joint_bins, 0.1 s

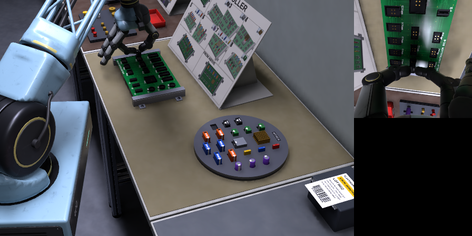R joints -60 58 29 78 -39 52 -96, 258 785 56, 9 2 -100, -95 -31 -9, 7, tips 0 -17 158, 30 125 156, 0 14 160, -30 120 161. Torso joints 579. Camera 346 -684 919, 2 79 -62, 100 -3 0

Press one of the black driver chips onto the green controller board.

128 128 127 129 127 126 129 0 128 128 128 128 128 128 128 128 128 128 128 128 128
